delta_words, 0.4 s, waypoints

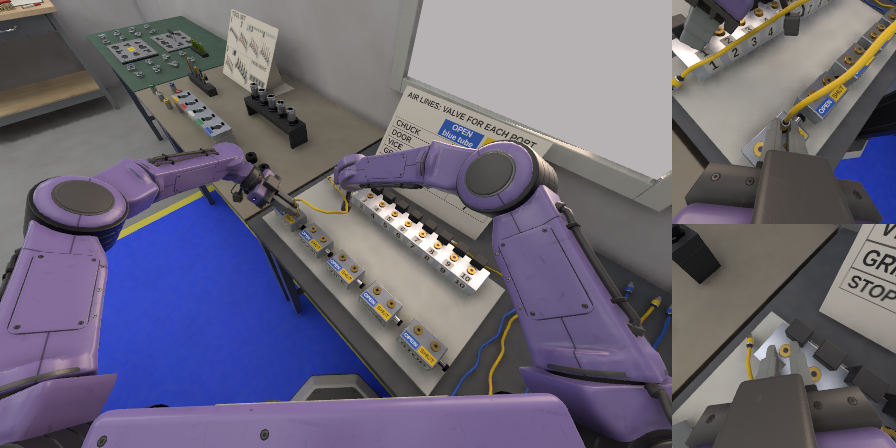R 41 559 605, -2 71 70, 100 1 2, 19. L -128 558 471, 70 70 -15, -21 0 -98, 11. Base. Camera 1488, 0 80 60, 100 0 0

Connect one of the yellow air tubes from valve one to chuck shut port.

R right 2 up 7 away 1 tipaway 0 open 1 L near 1 tipaway 0 close 11 B500500500
